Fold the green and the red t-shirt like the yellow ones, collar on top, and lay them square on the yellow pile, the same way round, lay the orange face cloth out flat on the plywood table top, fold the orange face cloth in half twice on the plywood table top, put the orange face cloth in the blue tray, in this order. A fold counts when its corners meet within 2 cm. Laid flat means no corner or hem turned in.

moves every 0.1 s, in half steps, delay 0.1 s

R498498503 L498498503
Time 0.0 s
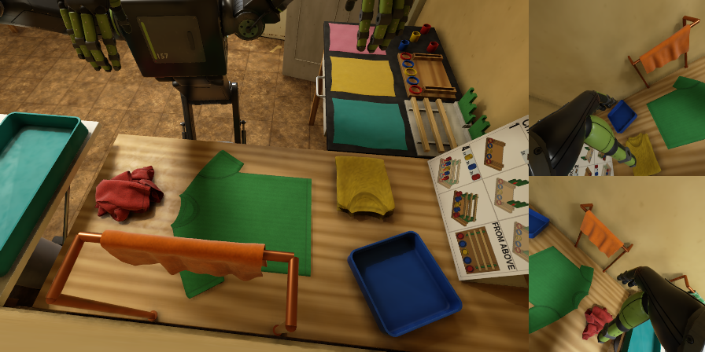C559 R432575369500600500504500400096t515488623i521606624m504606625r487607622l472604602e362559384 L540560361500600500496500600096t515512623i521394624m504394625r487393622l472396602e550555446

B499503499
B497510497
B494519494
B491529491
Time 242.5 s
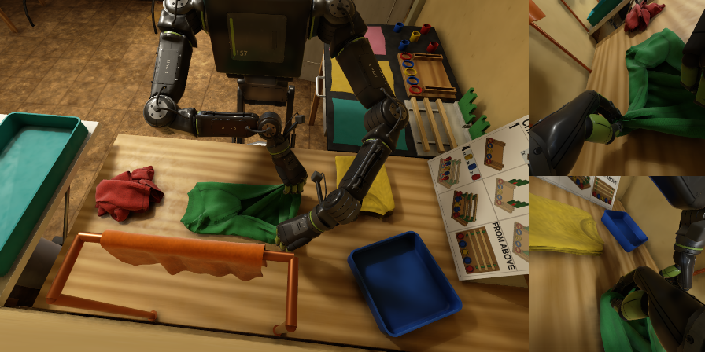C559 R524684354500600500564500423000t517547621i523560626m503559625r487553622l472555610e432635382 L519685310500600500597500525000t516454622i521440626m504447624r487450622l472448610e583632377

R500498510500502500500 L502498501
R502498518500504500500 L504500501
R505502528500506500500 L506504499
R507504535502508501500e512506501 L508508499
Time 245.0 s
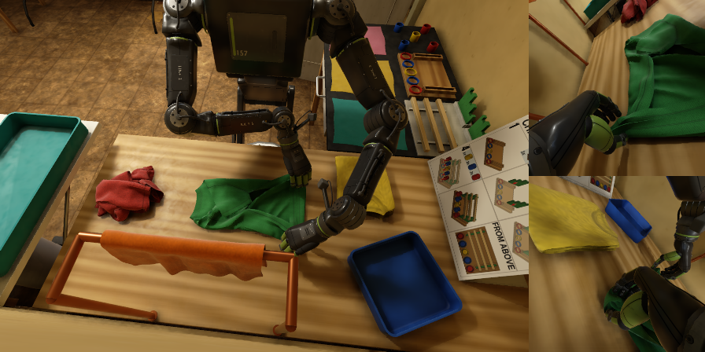C559 R531695368500600501550500413031t515524624i521570625m504569625r487570622l472572610e441645387 L525695310500600500597500526031t515476624i521430625m504430625r487431622l473428609e584634378

hold
R500494503t500497500i500503500m500504500r500504500l500504500 L500494503t500504500i500497500m500496500r500496500l500496500
R504486505 L503486502
R508474506t500493500i500507500m500507500r500507500l500507500 L508474499t500507500i500493500m500493500r500493500l500493500
R510464507t500495500e511482488 L513464495502500501500
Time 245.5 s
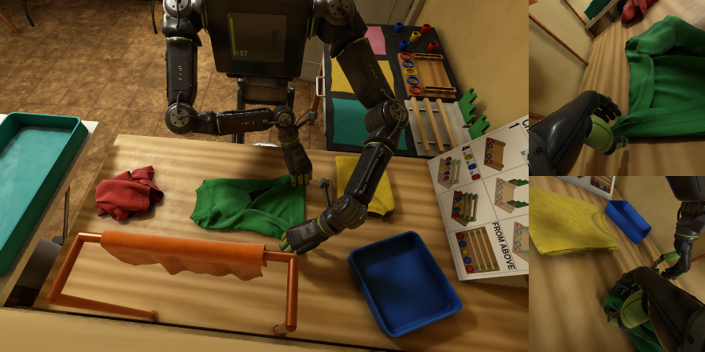C559 R532692369500600501550500413038t515520624i521573625m504574625r487574622l472576610e443644386 L526692310500600500597500525038t515480624i521427625m504426625r487426622l473424609e585633378

R507458507498498499500 L516458494
R503454510498496499500 L516456494500496500500
R500454507500494500500 L515454493500492500500
R498456506500490500500 L515452493501490498500
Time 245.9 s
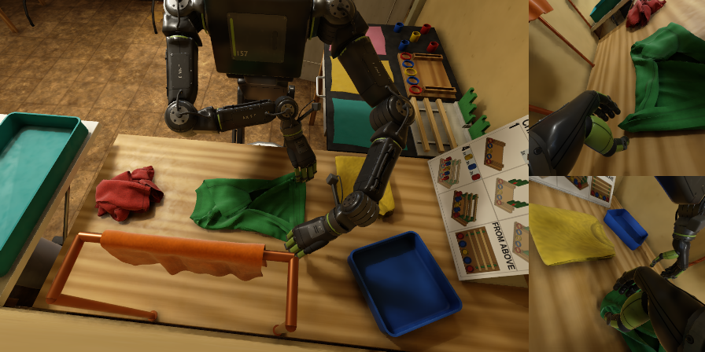C559 R534683370501600500552500415045t515517624i521577625m504577625r487578622l472579610e443640384 L530683308500600500596500528045t515483624i521423625m504423625r487423622l473421609e588630378

R495456504500486500500 L512452494501488498500
R492456504500484500500 L510454493500486500500
R492462504500486500500 L509460494500484500500
R494470505500488500500 L507468497500486500500e512480501
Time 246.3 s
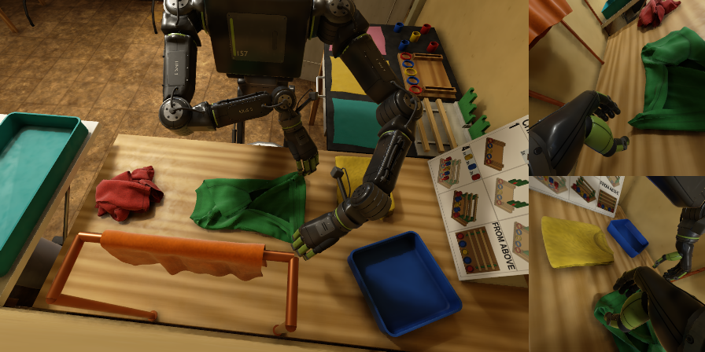C559 R533674370500600500561500421045t515517624i521577625m504577625r487578622l472579610e441635381 L533674306500600501592500538045t515483624i521423625m504423625r487423622l473421609e591626378

R498478503500490500500 L503478500498492499500
hold
hold
hold
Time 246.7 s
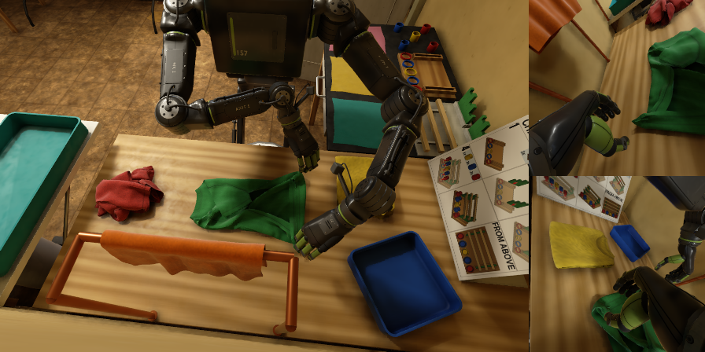C559 R532672370500600500564500423045t515517624i521577625m504577625r487578622l472579610e440634381 L534672305500600500591500542045t515483624i521423625m504423625r487423622l473421609e592624379

hold
hold
R496498502
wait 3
R482498502i500499500m500499500r500499500 L479498505t500499500i500501500m500501500
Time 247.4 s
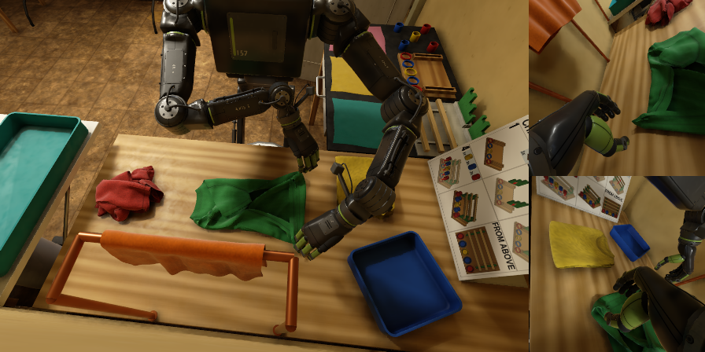C559 R532672370500600500564500423045t515517624i521577625m504577625r487578622l472579610e440634381 L534672305500600500591500541045t515483624i521423625m504423625r487423622l473421609e592624379

R460498501t500502500i500499500m500501500r500498500l500498500e461494499 L458498507i500499500m501500500r500502500l500502500
R435496498500498500500t500507499i500498500m500499500 L435496512t500495500i500502500m500501500
R421494497t500503500i500498500m500497500r500498500l500498500 L418496515t500498500i500503500m500503500r500503500l500502500
R416496497500496500500t500504500i500498500m500498500 L410496516t500495500i500503500m500501500
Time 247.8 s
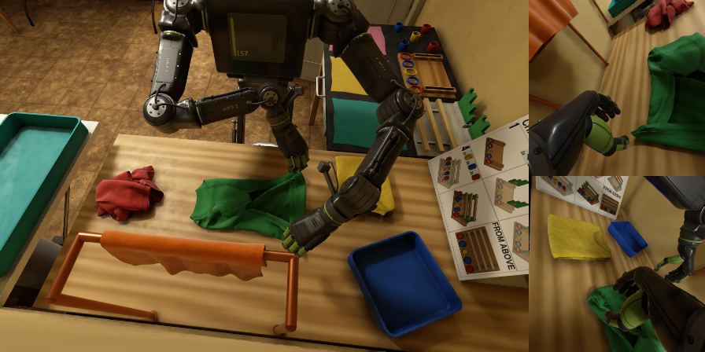C559 R520671370500600500565500424039t515521624i521575625m504576625r487576622l472577610e427633382 L521672307500600500591499541041t515480624i521425625m504424625r487425622l473423609e587624376

R416498497t500499500i500498500m500497500r500498500l500498500 L410498519499502502500t500499500i500502500m500503500l500502500
R415498498502496501500t500503500i500498500m499500500 L413498522t500496500m500501500e456500479
R414498497502496501500t500499500i499500500m500501500r500498500 L412500523500502500500t500501500i500501500m500502500r500501500e454500482
R410498495500496500500t500504500i500498500m500499500 L410496522500502500500t500497500i500501500m500501500e447502482
